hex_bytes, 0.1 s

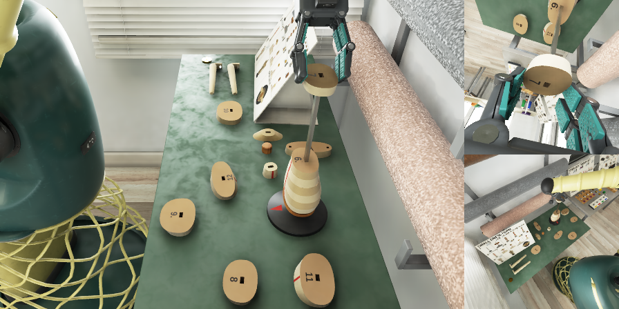R 152 323 580, 1 73 -68, 100 0 2, 57. Base. Camera 698, 0 66 75, 100 -1 0

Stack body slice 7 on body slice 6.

80E7F780B8008008009EE800800800
